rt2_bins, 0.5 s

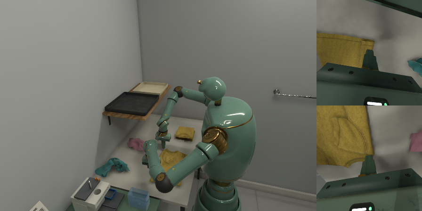R 445 -90 60, -1 0 -100, 100 1 -1, 0. L 439 195 67, 0 0 -100, 100 0 0, 0. Base. Camera 78 1090 1010, 29 -85 -43, -95 -30 -3

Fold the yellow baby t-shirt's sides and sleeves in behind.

0 128 128 128 128 128 128 255 128 128 128 128 128 128 255 85 144 128
